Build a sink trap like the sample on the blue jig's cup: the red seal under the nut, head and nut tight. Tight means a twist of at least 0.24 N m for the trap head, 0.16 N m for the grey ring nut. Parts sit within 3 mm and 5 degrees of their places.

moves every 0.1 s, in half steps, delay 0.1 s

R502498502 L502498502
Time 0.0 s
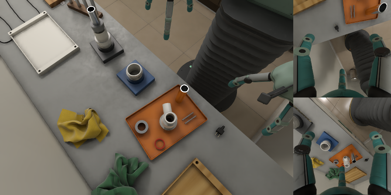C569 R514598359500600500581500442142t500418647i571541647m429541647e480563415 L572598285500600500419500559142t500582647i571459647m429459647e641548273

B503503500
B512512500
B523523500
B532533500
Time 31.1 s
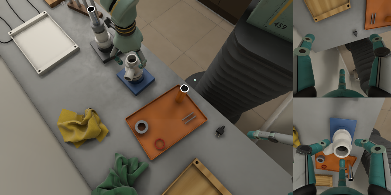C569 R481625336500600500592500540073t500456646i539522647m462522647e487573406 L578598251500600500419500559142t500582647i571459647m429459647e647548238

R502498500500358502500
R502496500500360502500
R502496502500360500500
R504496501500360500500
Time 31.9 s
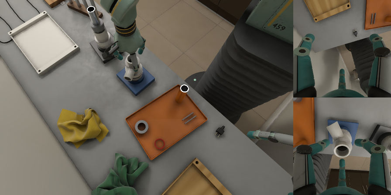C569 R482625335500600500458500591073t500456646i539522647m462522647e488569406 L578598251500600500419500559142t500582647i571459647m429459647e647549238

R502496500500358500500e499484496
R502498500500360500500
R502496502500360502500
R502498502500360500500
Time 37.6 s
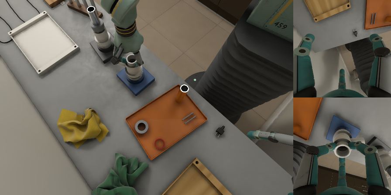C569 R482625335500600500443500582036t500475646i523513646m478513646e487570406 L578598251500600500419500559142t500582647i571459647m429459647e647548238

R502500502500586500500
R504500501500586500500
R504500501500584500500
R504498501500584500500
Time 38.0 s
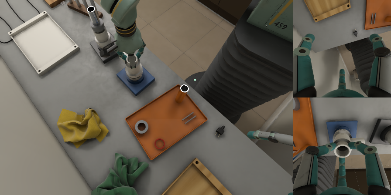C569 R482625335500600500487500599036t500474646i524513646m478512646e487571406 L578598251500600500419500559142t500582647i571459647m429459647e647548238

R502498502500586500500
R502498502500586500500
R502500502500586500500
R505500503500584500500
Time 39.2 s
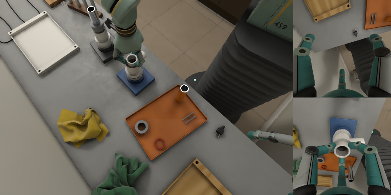C569 R481625336499600500595501531036t500474646i523513646m478512646e487575406 L578598251500600500419500559142t500582647i571459647m429459647e647548238

R505500503500586498500
R505500503500586500500
R505498503500586500500
R505498503500584500500
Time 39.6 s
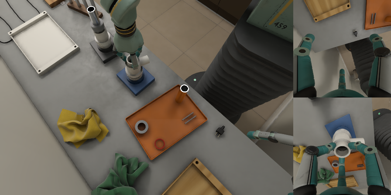C569 R481626336500600499598500478036t500474646i523513646m478512646e487577406 L578598251500600500419500559142t500582647i571459647m429459647e647548238

R505500503500584498500
R507500503500584498500
R507498503500586500500
R507498503502586500500
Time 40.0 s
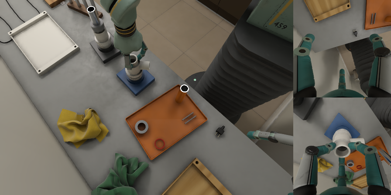C569 R481626336500600499576499436036t500474646i523513646m477512646e487578406 L578598251500600500419500559142t500582647i571459647m429459647e647548238

R506500501502586500500
R506500501500584498500
R507498503500584498500
R507498503500584498500
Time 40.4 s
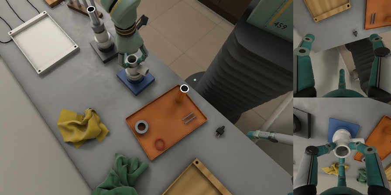C569 R482626336500600499538500407036t500474646i523513646m477512646e487580405 L578598251500600500419500559142t500582647i571459647m429459647e647548238

R506498501500584500500
R506500501500586500500
R506500501500584500500
R506498501500568500500
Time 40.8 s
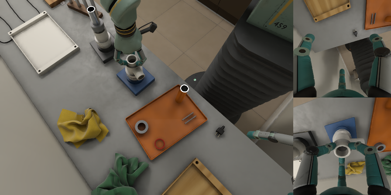C569 R482626336499600499491499400036t500474646i523513646m477512646e487582405 L578598251500600500419500559142t500582647i571459647m429459647e647548238

R506498501500542500500
hold
hold
Rt500519492i477485488m524487487
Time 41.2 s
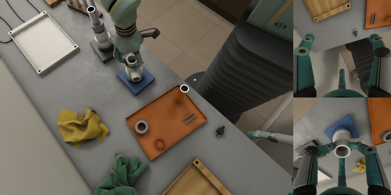C569 R482626336499600500467499406036t500474646i523513646m477512646e487583405 L578598251500600500419500559142t500582647i571459647m429459647e647548238

hold
R504496501500500500500
hold
hold
hold
R504496501500500500500
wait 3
Rt500517493i479486489m522488489
Rt500508497i490494496m510494496
Rt500499500i500500501m499500500
Rt500498500i501501500m499501500
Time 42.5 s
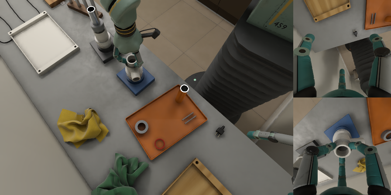C569 R482626336500600500466499406037t500474646i524514646m477513647e487583405 L578598251500600500419500559142t500582647i571459647m429459647e647548238

Rt500497500i502501500m498501500
Rt500497500i503501500m498501500
R502498500t500491500i508504499m492505499
Ri507504500m492505500
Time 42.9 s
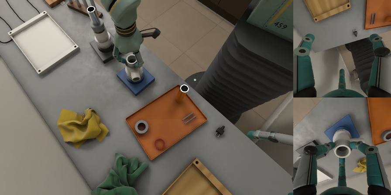C569 R482626336500600500466499406043t500471646i526515647m475515647e487583405 L578598251500600500419500559142t500582647i571459647m429459647e647548238

hold
Rt500497500
Rm499500500
R504498501500486500500
R506498501500470500500
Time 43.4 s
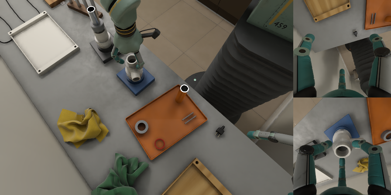C569 R482626336499600500466500406059t500462646i532519647m467519647e487583404 L578598251500600500419500559142t500582647i571459647m429459647e647548238

R506498501500438500500
R504498499500404500500
R504496499500380500500
R504496499500368500500
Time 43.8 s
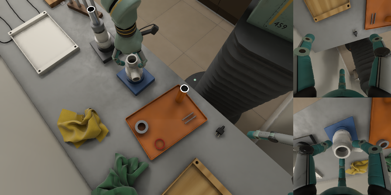C569 R482626336500600500486500401060t500462646i532519647m467519647e487582405 L578598251500600500419500559142t500582647i571459647m429459647e647548238

R502496502500364500500
R502498502500362500500
R502498502500362502500
R502496502500362502500
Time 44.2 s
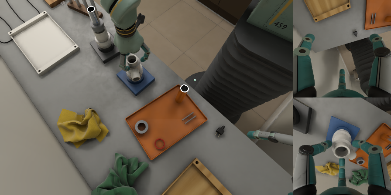C569 R482626336500600500564500423060t500462646i532519647m467519647e487579405 L578598251500600500419500559142t500582647i571459647m429459647e647548238

R504496501500362502500
R504496501500362500500
R504498501500360500500
R504498501500362500500
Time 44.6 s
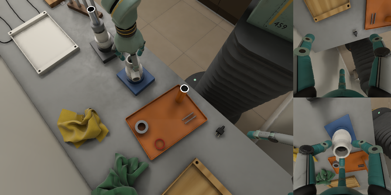C569 R482626336500600500600500490060t500462646i532519647m467519647e487577406 L578598251500600500419500559142t500582647i571459647m429459647e647548238

R504498499500362500500
R504496499500362500500
R504496499500362500500
R504496501500360500500
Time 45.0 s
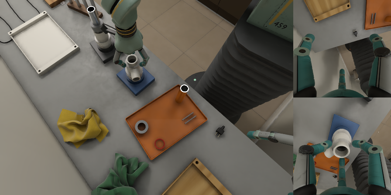C569 R482626336500600500577500563060t500462646i532519647m467519647e487575406 L578598251500600500419500559142t500582647i571459647m429459647e647548238

R502496502500360502500
R502496502500362502500
R502498502500362500500
R502496502500362500500
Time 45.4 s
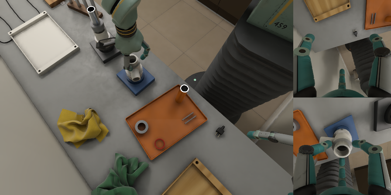C569 R482626335500600500510500600060t500462646i532519647m467519647e487573406 L578598251500600500419500559142t500582647i571459647m429459647e647548238

R502496502500362500500
R502496500500362500500
R502496500500362500500e499484496
R504496499500362500500
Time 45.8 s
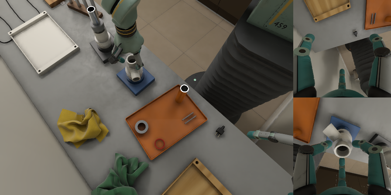C569 R482626336500600500437500578060t500462646i532519647m467519647e487572406 L578598251500600500419500559142t500582647i571459647m429459647e647548238

R504496501500362500500
R502498502500360500500
R502498502500360500500
R502496500500362500500
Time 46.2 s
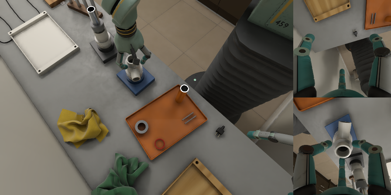C569 R482626336500600500402500521060t500462646i532519647m467519647e487569406 L578598251500600500419500559142t500582647i571459647m429459647e647548238

R504496499500382500500
R504496499500408500500
R504496499500442500500
hold
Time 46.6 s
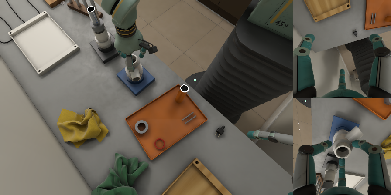C569 R482626336500600500416500445060t500462646i532519647m467519647e487568406 L578598251500600500419500559142t500582647i571459647m429459647e647548238

R502496502
hold
hold
hold
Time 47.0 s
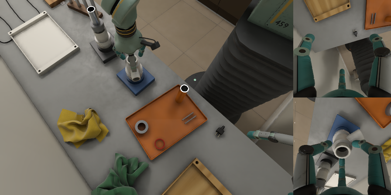C569 R482626336500600500424500435060t500462646i532519647m467519647e487568406 L578598251500600500419500559142t500582647i571459647m429459647e647548238

hold
Rt500500501i498499500m502499500
Rt500504501i495497500m505498500
hold
Rt500505500i495497500m505498500
Rt500506500i495497500m504497500
Rt500506500i495497500m504497500
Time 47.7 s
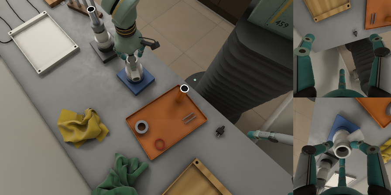C569 R482626336500600500424500435050t500466647i528516647m472517647e487568406 L578598251500600500419500559142t500582647i571459647m429459647e647548238

Rt500506500i495497500m504497500
Rt500506500i495497500m505498500
Rt500506500i500500499m500500499
Rt500503499i496498499m504498499
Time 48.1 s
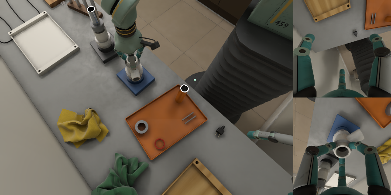C569 R482626336500600500424500435039t500473647i524514647m475514647e487568406 L578598251500600500419500559142t500582647i571459647m429459647e647548238

Rt500512495i483490492m517491493
Rt500521489i472483484m528484485
Rt500525487i467481479m533481480
Rm532482480
hold
Rm532483480
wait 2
R502496500500504500500
R502498500500518500500
R504498499500532502500
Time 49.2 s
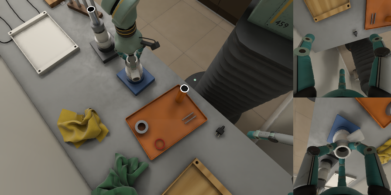C569 R482626336500600500424500435035t500476646i522513646m476513646e487568406 L578598251500600500419500559142t500582647i571459647m429459647e647548238

R504500499500542502500
R504500499500546500500
R502500500500548500500
R502500502500550500500
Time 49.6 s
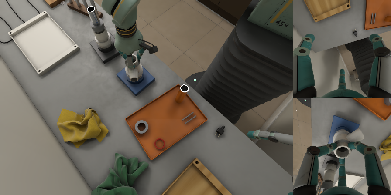C569 R482626336500600500412500452035t500476646i523512646m477514646e487568406 L578598251500600500419500559142t500582647i571459647m429459647e647548238

R502500502500550500500i467484480
R502500502500550500500
R502500502500550500500
R502500502500550500500
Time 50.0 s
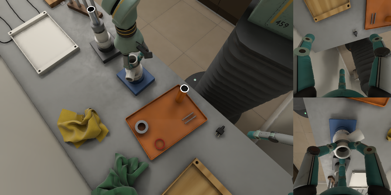C569 R482626336500600500403500474035t500476646i523512646m477514646e487569406 L578598251500600500419500559142t500582647i571459647m429459647e647548238

R502500502500550500500
R502500502500550500500
R502500502500550500500
R502500502500550500500
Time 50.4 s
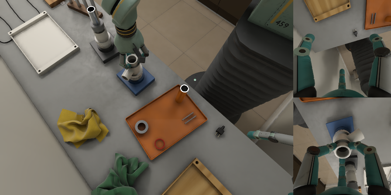C569 R482626335500600499400500505035t500476646i523513646m477514646e487570406 L578598251500600500419500559142t500582647i571459647m429459647e647548238

R502498502500550500500
R502500502500550500500
R502500502500550500500
R503500504500550500500
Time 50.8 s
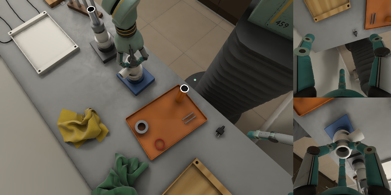C569 R482626335500600499406500533035t500476646i523513646m477514646e487571406 L578598251500600500419500559142t500582647i571459647m429459647e647548238

R503500504502550500500i466485480m531483481
R503500504502550500500
R503498504502550500500
R503500504500550500500
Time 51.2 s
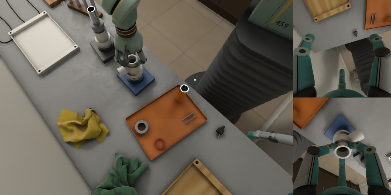C569 R482626335500600500418500558035t500476646i523513646m477514646e487572406 L578598251500600500419500559142t500582647i571459647m429459647e647548238

R505500503500550500500
R505500503500550500500
R505500503500550500500
R505500503500550500500
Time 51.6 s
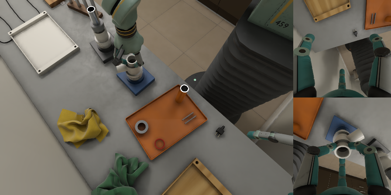C569 R482626335499600500438500578035t500476646i523513646m477514646e487572406 L578598251500600500419500559142t500582647i571459647m429459647e647548238

R505500503500550498500
R505500505502550498500
R505500505502550498500
R505500505502548500500
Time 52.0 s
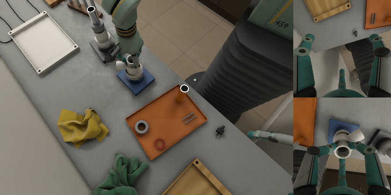C569 R482626335499600499458500591035t500476646i523513646m477514646e487573406 L578598251500600500419500559142t500582647i571459647m429459647e647548238

R505500505500548500500
R505498505500550500500
R505500505500550498500
R507500505500550498500i466486479m531484481
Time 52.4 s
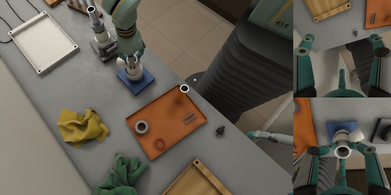C569 R481626335499600500488500599035t500476646i523513646m477513646e487574406 L578598251500600500419500559142t500582647i571459647m429459647e647548238

R507500505502550498500
R507500505502550500500
R507500505502550500500
R507500505500550500500
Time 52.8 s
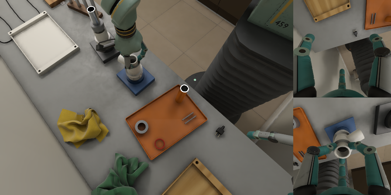C569 R481626335500600500516500599035t500476646i523513646m477513646e487575406 L578598251500600500419500559142t500582647i571459647m429459647e647548238

R507500505500550498500
R507500505500550498500
R507500505500550498500
R509500503502548498500
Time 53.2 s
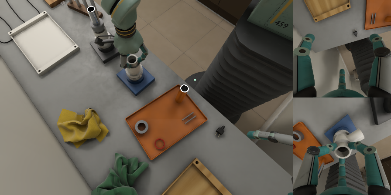C569 R481626335499600499540501592035t500476646i523513646m477513646e487575406 L578598251500600500419500559142t500582647i571459647m429459647e647548238

R509500503502548498500
R509500503500548498500
R509498503500550500500
R509500503500550500500
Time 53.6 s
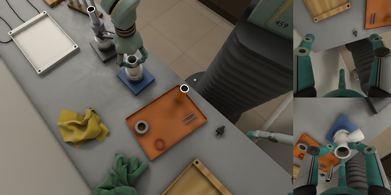C569 R481626335500600500566500575035t500476646i522513646m477513646e487576406 L578598251500600500419500559142t500582647i571459647m429459647e647548238

R509500503500550500500
R509500503500550498500i465487480
R509498503500550498500
R509498503500548498500
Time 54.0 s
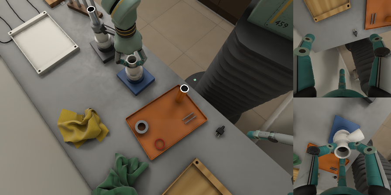C569 R481626335499600499582501557035t500476646i522513646m477513646e487577406 L578598251500600500419500559142t500582647i571459647m429459647e647548238

R509500503500548498500
R509500503500548498500
R508500501500550498500
R510498500502550500500
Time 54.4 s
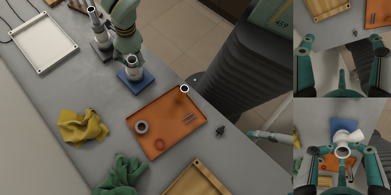C569 R481626336500600499596501529035t500476646i522513646m476513646e487578406 L578598251500600500419500559142t500582647i571459647m429459647e647548238

R510498500500550500500
R510500500500548500500
R508500501500548498500
R508498501500548498500
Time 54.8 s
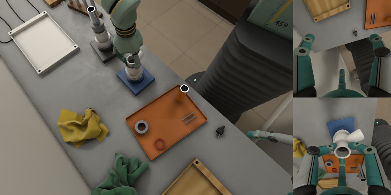C569 R481626336499600500600501501035t500476646i522513646m476513646e487579405 L578598251500600500419500559142t500582647i571459647m429459647e647548238

R508498501500550498500
R508500501500550500500
R508500501500550500500
R508498499500548500500m532485482
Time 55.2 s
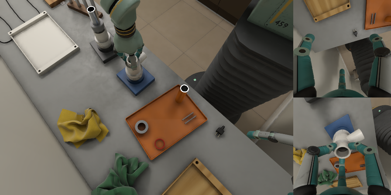C569 R481627336500600500596500473035t500476646i522513646m476513646e487580405 L578598251500600500419500559142t500582647i571459647m429459647e647548238

R508498499500548498500
R508500499500548498500
R508500499500548500500m533485481
R508498499500550500500
